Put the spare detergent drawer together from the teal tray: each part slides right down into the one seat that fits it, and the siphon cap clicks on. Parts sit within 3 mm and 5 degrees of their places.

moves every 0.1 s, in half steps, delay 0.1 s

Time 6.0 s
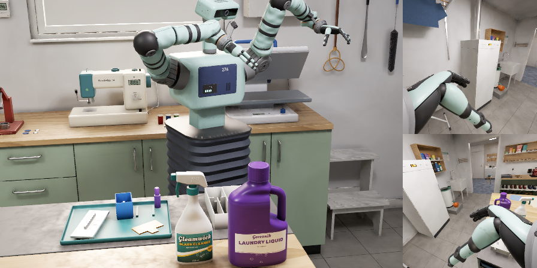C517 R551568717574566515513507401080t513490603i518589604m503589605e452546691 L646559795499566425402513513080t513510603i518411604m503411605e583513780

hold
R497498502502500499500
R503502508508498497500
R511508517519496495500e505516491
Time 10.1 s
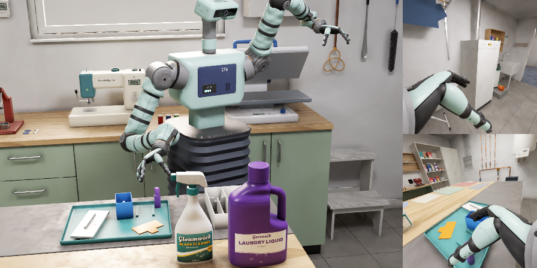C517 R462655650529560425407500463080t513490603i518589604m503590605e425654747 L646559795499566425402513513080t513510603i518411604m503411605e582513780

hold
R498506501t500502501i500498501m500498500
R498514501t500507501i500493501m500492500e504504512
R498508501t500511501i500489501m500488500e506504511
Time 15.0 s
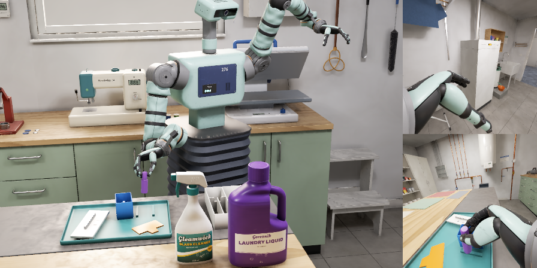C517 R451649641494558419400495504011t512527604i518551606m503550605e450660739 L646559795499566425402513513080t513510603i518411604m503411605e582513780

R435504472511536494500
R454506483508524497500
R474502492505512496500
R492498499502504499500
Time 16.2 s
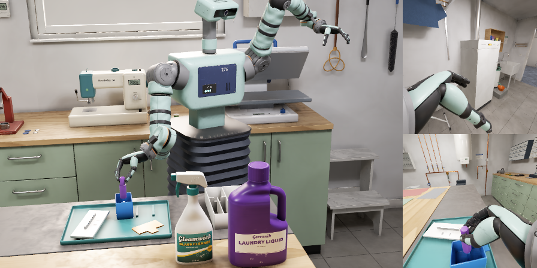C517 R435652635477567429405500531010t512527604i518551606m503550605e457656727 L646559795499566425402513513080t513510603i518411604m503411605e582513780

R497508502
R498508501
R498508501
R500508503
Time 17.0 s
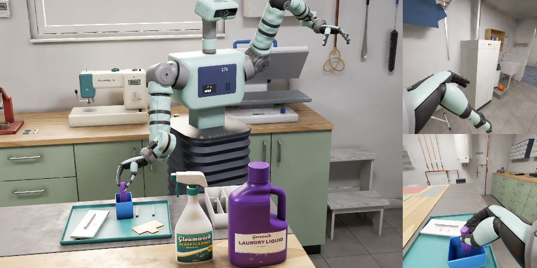C517 R434657635477567430405500531011t512527605i517551606m503550605e457656729 L646559795499566425402513513080t513510603i518411604m503411605e582513780

R498508501
R498508501e491500502
R500508503e491500502
R500508503
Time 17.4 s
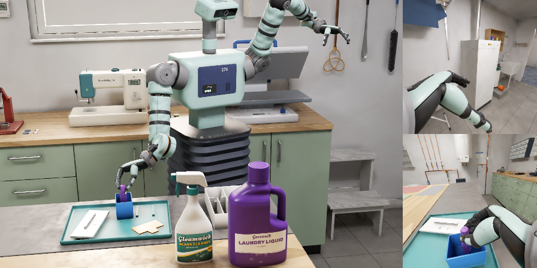C517 R434659635477567430405500531011t512527605i517551606m503550605e456657730 L646559795499566425402513513080t513510603i518411604m503411605e582513780

R498508501
R498508501
R500508503
R500508503
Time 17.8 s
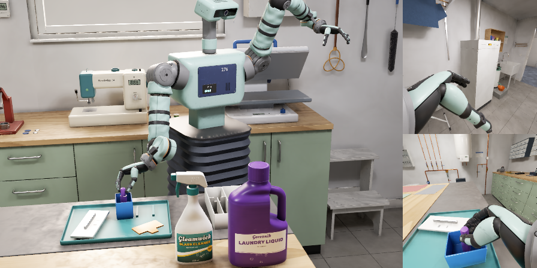C517 R434662635477567430405500532011t512527605i517551606m503550605e455657730 L646559795499566425402513513080t513510603i518411604m503411605e582513780

R498508501
R498508501
R498508501
R500508503
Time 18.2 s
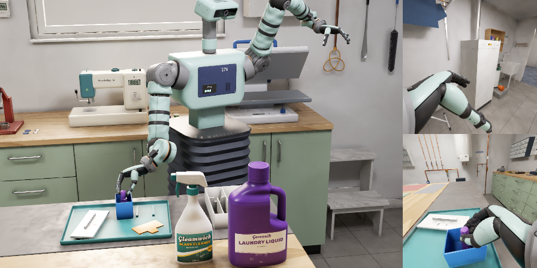C517 R434664635477567430405500531011t512527605i517551606m503550605e455657731 L646559795499566425402513513080t513510603i518411604m503411605e582513780

R500510503
R500512500
R499516498
R497516500
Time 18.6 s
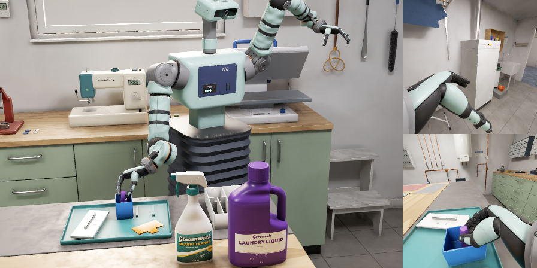C517 R435666635477567429405500532010t515527605i517551606m504549604e455657731 L646559795499566425402513513080t513510603i518411604m503411605e583513780

R497498500t497512496i500489496m500500501
Rt499513496i500491497m500499500
hold
hold
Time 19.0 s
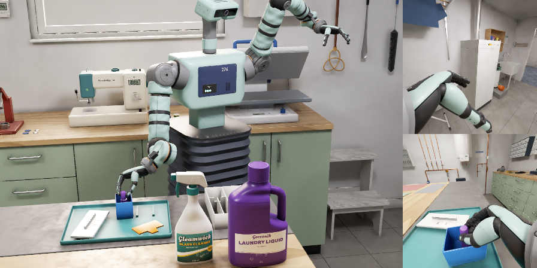C517 R434666635477567429405500531010t514527605i518551606m504549605e455657731 L646559795499566425402513513080t513510603i518411604m503411605e583513780

hold
hold
R498476501
R498450501
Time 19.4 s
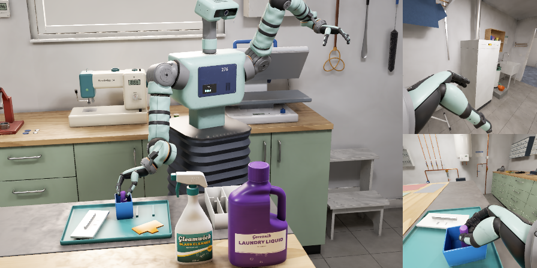C517 R434666635477567430405500531010t515527605i518551606m504549605e455657731 L646559795499566425402513513080t513510603i518411604m503411605e582513780

R504432502500496500500
R509426505500490500500t502512496m500497498e500494487
R522446506500472500500
R535474506500454500500
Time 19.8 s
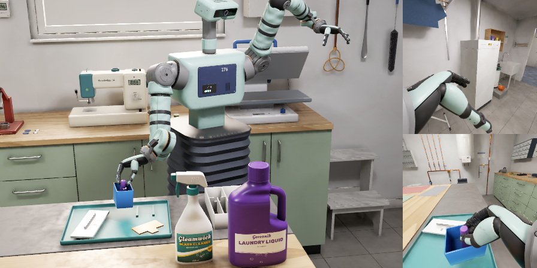C517 R435653635480567429404501528010t513527605i518551606m504550605e457656729 L646559795499566425402513513080t513510603i518411604m503411605e582513780

R541488506501446502500t503512497i499490497
R543492507501444502500e439504532
R544492504501442502500
R544492504501442502500
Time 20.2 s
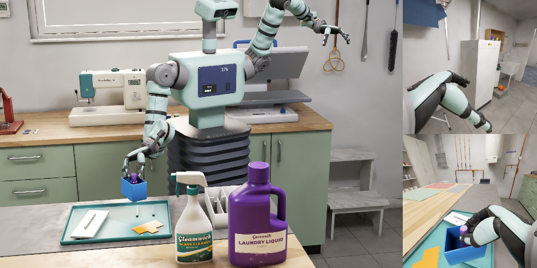C517 R446649637506568427400499491010t514527605i518551606m504549604e447658735 L646559795499566425402513513080t513510603i518411604m503411605e582513780

R545490506501442502500e432488517
R543488507501442502500e429480510
R543488507503444500500e432476504
R545488506503444500500e435470498
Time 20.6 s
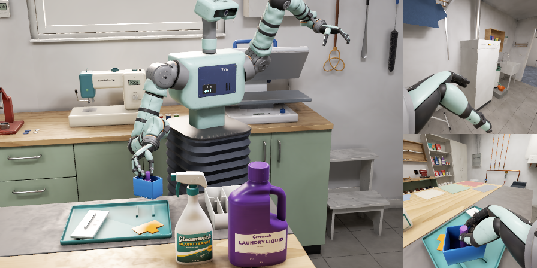C517 R457648638535569437413498450010t514527605i518552606m504549604e433655738 L646559795499566425402513513080t513510603i518411604m503411605e583513780

R544488504501442502500t503512496i499489496e435464492
R544490504501442502500e439460487
R545490506503442500500
R545490506503442500500
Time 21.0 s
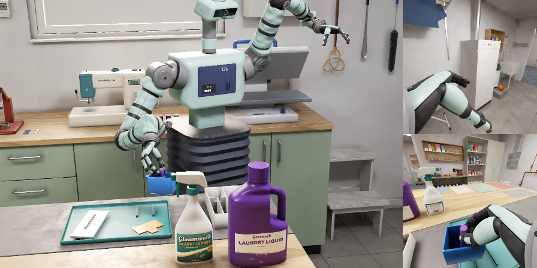C517 R469647640556571458442497419009t515527605i518552606m504548603e420648736 L646559795499566425402513513080t513510603i518411604m503411605e583513780

R546488504501442502500
R548490503501442502500
R546492504501444502500
R546492507501444502500
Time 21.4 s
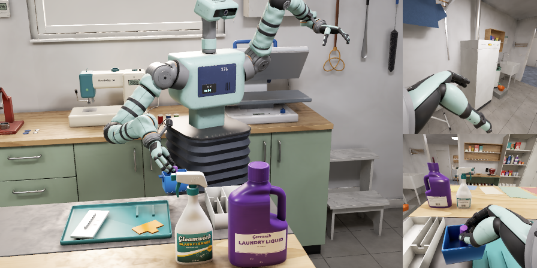C517 R480646643567573486482498402009t515528605i518552606m504547603e412638729 L646559795499566425402513513080t513510603i518411604m503411605e583513780

R548492506501444502500e506472452
R548494506501444502500e522480450
R548496506501444502500e531484448
R549498507501444502500e541486448
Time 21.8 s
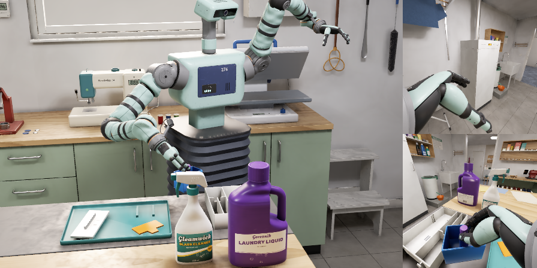C517 R490645646565575515524499403009t515528605i518552606m504547603e413632718 L646559795499566425402513513080t513510603i518411604m503411605e583513780

R549502507501444502500e549490446
R552502508500444500500
R550506509500444500500
R549506510498446501500
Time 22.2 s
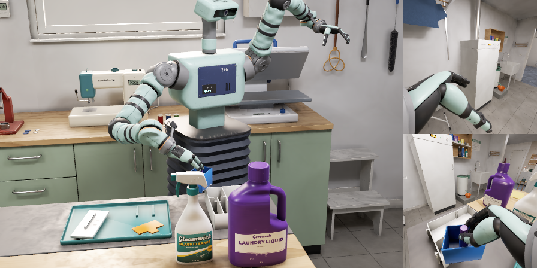C517 R500647648552575541562500422009t515528605i518552606m504547603e424629707 L646559795499566425402513513080t513510603i518411604m503411605e582513780

R547508512498448501500
R545508513498452501500
R536506510498464501500t503511497m500500501
R523504507498476501500
